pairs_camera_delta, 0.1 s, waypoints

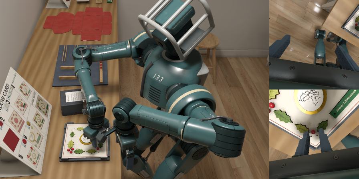R -167 238 1292, -5 76 65, 61 -49 62, 23. L -37 221 1010, -4 76 65, -33 -62 71, 110. Base. Camera 1084, 4 -76 -65

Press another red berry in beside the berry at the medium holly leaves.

R: position x=-29 y=-93 z=+34 rotation rx=-0.3 ry=+5.3 rz=+4.4 | L: position x=+0 y=+0 z=+0 | base forward=+0 left=+0 turn_left=+0.0
